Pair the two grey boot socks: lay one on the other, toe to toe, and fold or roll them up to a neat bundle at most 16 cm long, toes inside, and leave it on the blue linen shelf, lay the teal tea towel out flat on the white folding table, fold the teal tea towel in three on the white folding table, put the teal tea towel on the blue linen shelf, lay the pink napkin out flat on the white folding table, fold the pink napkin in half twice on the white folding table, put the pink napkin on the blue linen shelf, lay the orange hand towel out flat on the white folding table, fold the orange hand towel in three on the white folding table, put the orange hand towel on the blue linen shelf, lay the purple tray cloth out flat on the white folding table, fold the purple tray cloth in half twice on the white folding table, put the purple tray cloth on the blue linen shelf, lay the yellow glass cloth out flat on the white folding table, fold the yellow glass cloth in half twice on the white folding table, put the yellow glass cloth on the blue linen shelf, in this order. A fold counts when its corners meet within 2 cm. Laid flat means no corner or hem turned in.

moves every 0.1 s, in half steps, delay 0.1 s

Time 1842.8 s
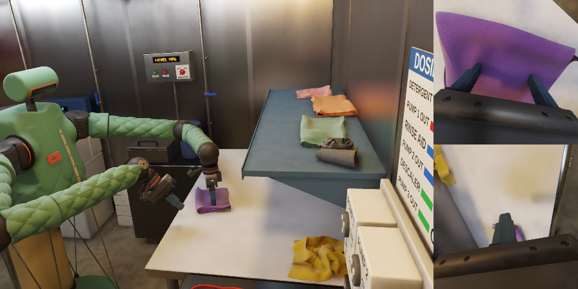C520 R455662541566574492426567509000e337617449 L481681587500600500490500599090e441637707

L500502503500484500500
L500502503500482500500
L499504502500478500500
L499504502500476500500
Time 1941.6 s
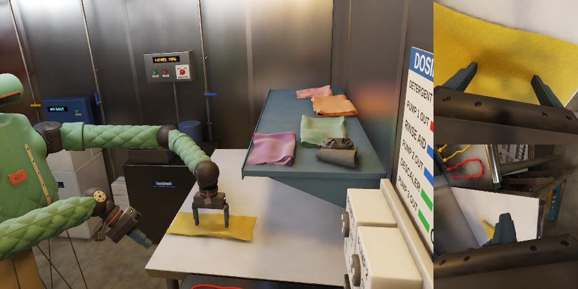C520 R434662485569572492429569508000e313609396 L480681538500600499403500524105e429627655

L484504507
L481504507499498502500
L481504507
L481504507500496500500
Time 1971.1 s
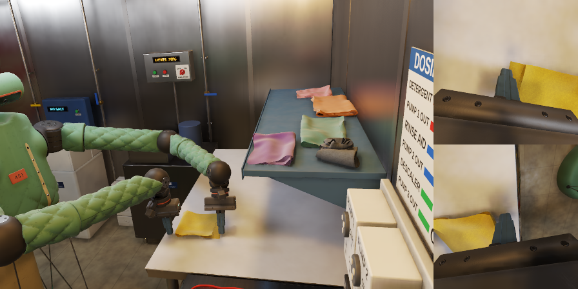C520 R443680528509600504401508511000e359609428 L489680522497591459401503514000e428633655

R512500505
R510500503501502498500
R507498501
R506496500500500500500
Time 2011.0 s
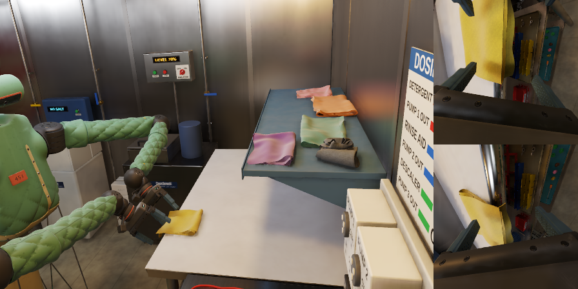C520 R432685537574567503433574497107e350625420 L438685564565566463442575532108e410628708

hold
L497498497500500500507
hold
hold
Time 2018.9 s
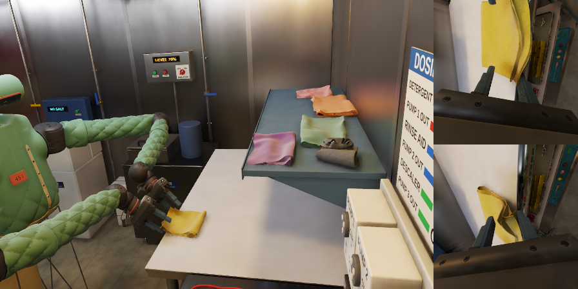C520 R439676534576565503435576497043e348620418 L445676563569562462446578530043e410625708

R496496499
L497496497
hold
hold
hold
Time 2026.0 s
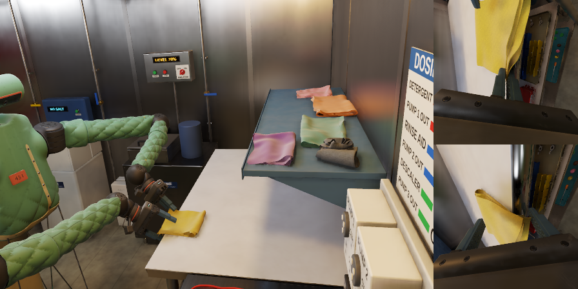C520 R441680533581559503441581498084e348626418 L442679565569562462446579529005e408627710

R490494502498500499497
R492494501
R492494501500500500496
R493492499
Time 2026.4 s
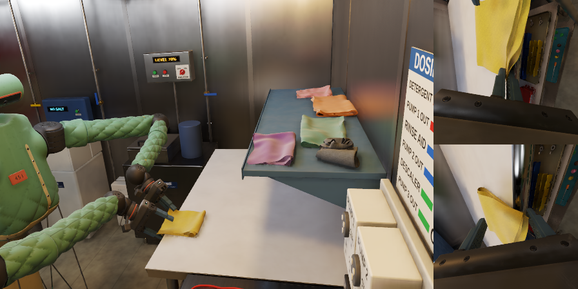C520 R439679534582558503442582498077e348626418 L442679565569562462446579529005e408627710

R492492501500500500497
R492492501
R494492500500500500496
R496492499
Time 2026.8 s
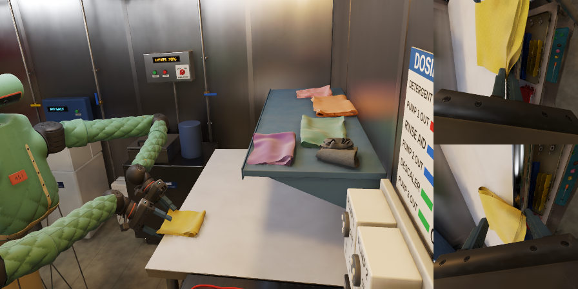C520 R438678534581558503442582498070e347625417 L442679565569562462446579529005e408627710

R497492497500500500496
R497492497e501492498
R496490499
R497490500
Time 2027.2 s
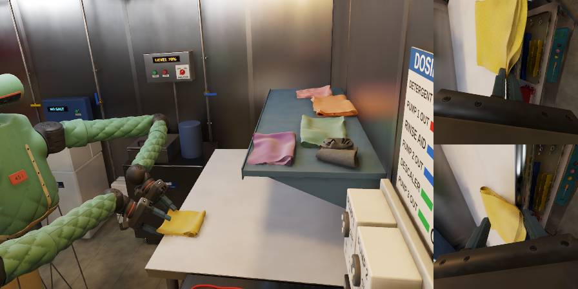C520 R438677534581558502442581498062e347624417 L442679565569562462446579529005e408627710

R497490500
hold
R498496499500500500503
hold
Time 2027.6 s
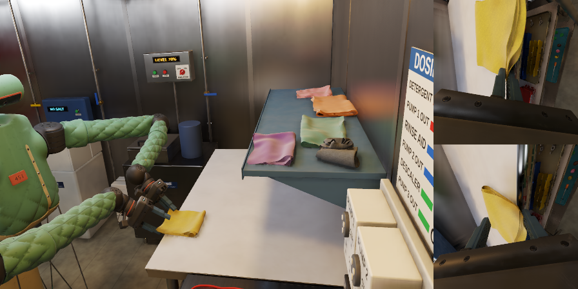C520 R438675534581558502442581498062e347623417 L442679565569562462446579529005e408627710

R498498499500500500495
hold
hold
R497496500
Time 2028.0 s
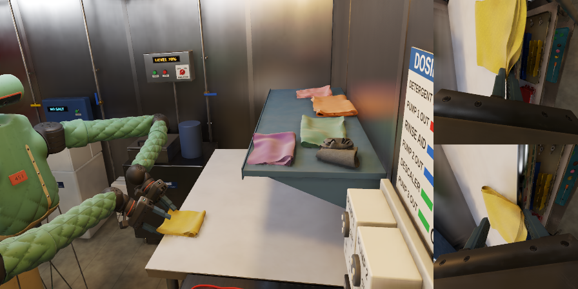C520 R438675534581558502442581497060e347623417 L442679565569562462446579529005e408627710

hold
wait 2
R497498497501500498503
R497498497501498498492
hold
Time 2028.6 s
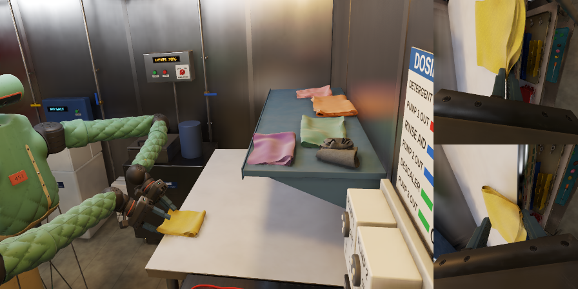C520 R438675534581558503442582498060e347623417 L442679565569562462446579529005e408627710

R496498499502500501484
hold
R498496499499500502493
R498498499
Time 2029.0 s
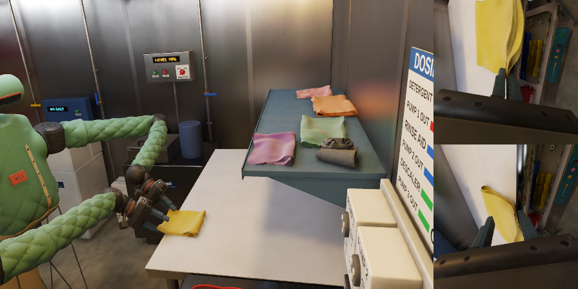C520 R438676534581558504442581498045e347623417 L442679565569562462446579529005e408627710

R496500499502500501492
R494502498502500501500
R494504498500500500492
R494506498499500502500
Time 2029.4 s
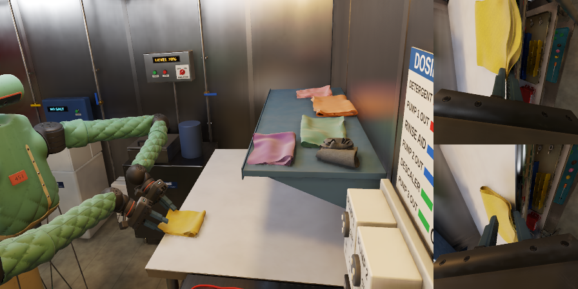C520 R437676533581559504441581498030e347623417 L442679565569562462446579529005e408627710

R496506499500500503491
R494504500
R493504499500500500493
R490506497499500502500
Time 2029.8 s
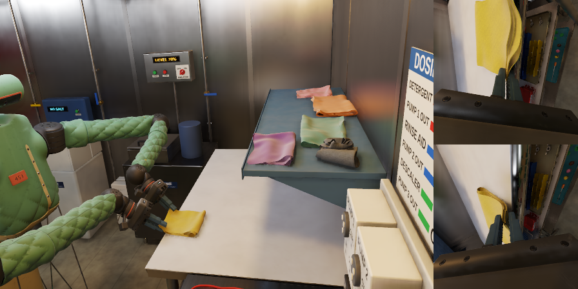C520 R437678533580560504440580498013e347624417 L442679565569562462446579529005e408627710

R490506497500500503500
R491504498
hold
R496502499500500500490
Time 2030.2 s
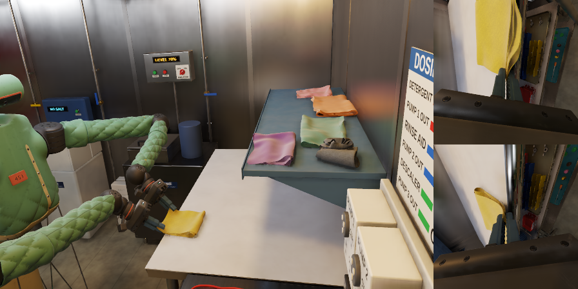C520 R435679533579561504439579498006e346625416 L442679565569562462446579529005e408627710

hold
hold
hold
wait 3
R497492497499500504500 L498486499
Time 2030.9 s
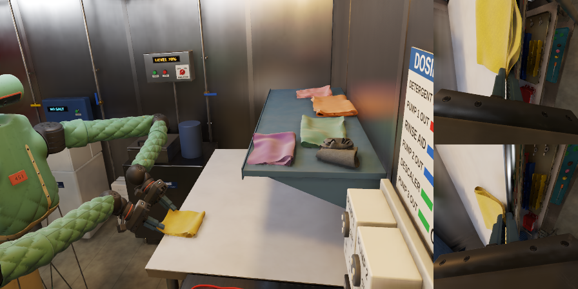C520 R435679533580560504440580498005e346625416 L442679565569562462446579529005e408627710

R500480497499500507500 L498476499502500501500
R501470498498500509500e509468502 L498466499503500503500
R503460500498500509500 L501458498503500503500e508472491
R504452498499500507500 L505450497502500504500
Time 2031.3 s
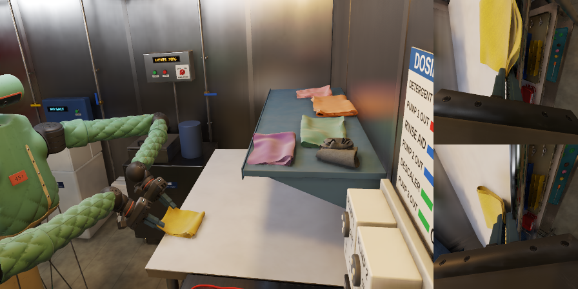C520 R436676533577563503437577497004e346621416 L442675565568563462445578530004e409625710

R510446495500500506500 L508442497503500505500
R512446492500500506500 L513442498505500507500
R512440492499500507500 L517440496503500505500
R511440493499500507500e503458503 L515442495503500505500
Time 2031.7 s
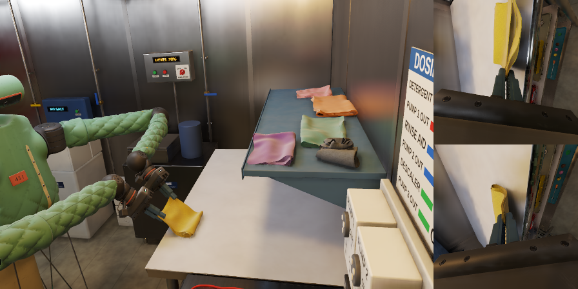C520 R438665532574567503433574497004e347613416 L444664565566566464442575532004e410617710

R512440495499500507500 L510444495503498505500
R510442495 L507444495505498504500
R507446495499500504500 L507444495505500504500e507464485
R505446497499500504500e505468507 L504444493
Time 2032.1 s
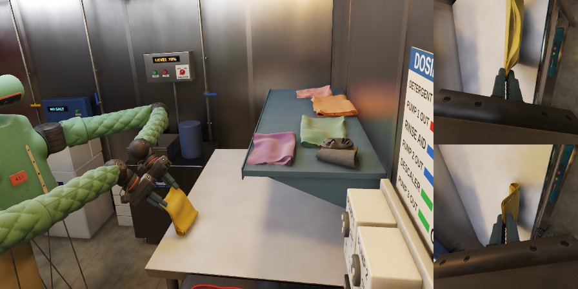C520 R441653532571571503430571497004e347604417 L448652564563569465439572533004e411610708

R503444500 L502444494502500501500
R497442500 L498442499
R494446500 L495442503
R494438500 L492438503
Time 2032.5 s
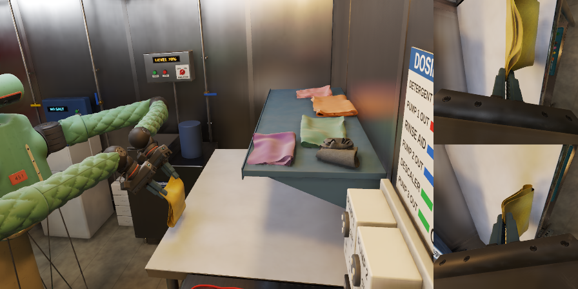C520 R442642531569572503428569496004e347597418 L448641563562571466438571534004e411602707

R493436502e499468504 L489440501
R492442501 L489446501
R490452499 L489450501
R493464499 L492464501
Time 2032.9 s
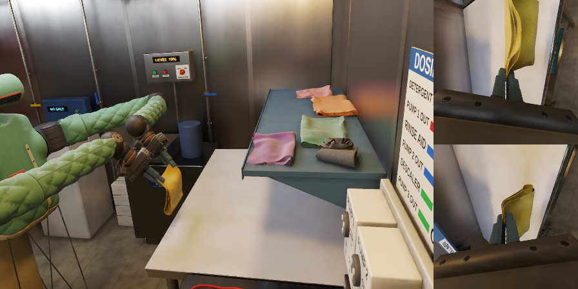C520 R441629532569572503428570496004e346590418 L447629564562571466438571534004e410597708

R496474499 L493476499
R496486499 L496486499
hold
hold
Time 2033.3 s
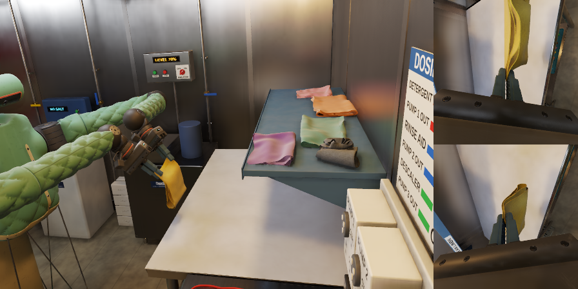C520 R440624532569572503428570496004e345587418 L446624564562571466438571534004e410595708

hold
hold
hold
hold
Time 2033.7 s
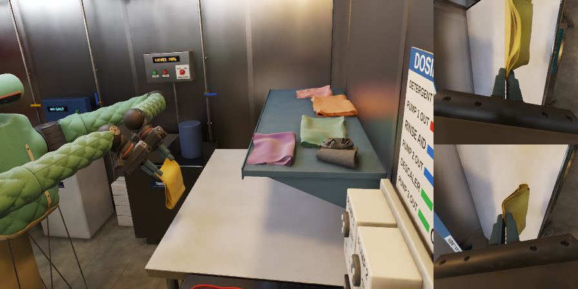C520 R440624532569572503428570496004e345587418 L446623564562571466438571534004e410595708

hold
R498492499 L496492499
R498484499e503490503 L496482499e504490495
R496474499e503480503 L498472499e504480495
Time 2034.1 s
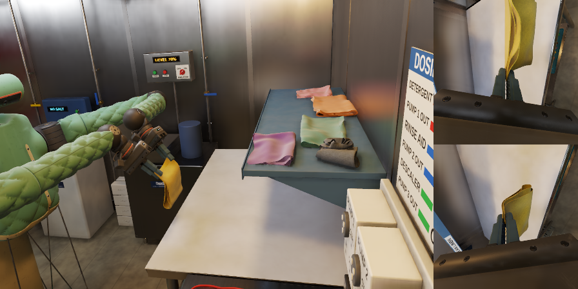C520 R440624532569572503428570496004e345587418 L446623564562571466438571534004e410595708

R496464499e504474501 L498464499e504472495
R496458499e506472502 L496460499e505470494
R497450500e506464502 L496450499e505462494
R496444499e503458503 L496444499e505458494
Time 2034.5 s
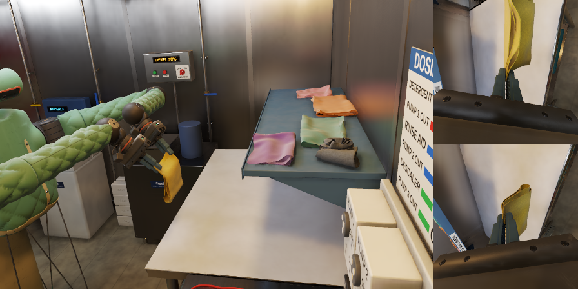C520 R440617532570572503428570496004e345580418 L446616564562571466438571534004e409588708

R497450497e503462503 L497450497e505462494
R497456497e504466501 L497456497e505464494
R498456499e506468502 L497456497e504464495
R498456499e506468502 L497456500e504466495
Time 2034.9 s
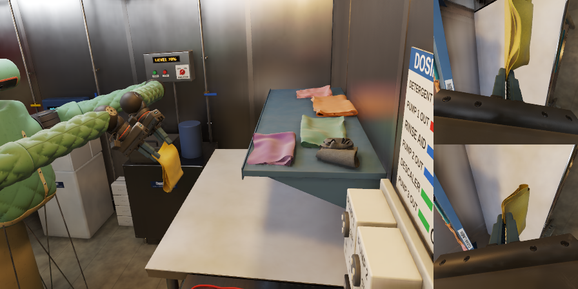C520 R440607532569572503428570496004e345570418 L446606564562571466438571534004e409578707

R496456499e504466501 L497456500e504466495
R496458499e504466501 L496458499e505466494
R496456499e506468502 L496456499e505466494
R497452497e506464502 L497452497e505462494
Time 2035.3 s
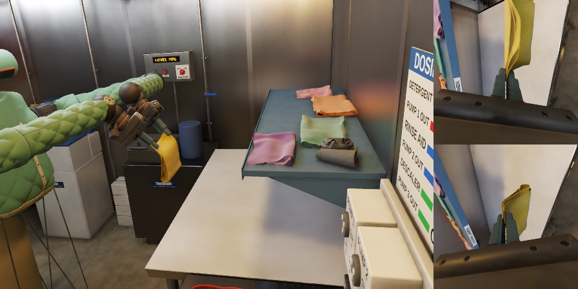C520 R440598532569572503428570496004e345561418 L446597564562571466438571534004e409570708

R497452497e506462502 L497452497e505460494
R496454499e506462502 L496454499e505460494
R497450500e506460502 L496450499e504458495
R496452499e506462502 L496452499e505460494
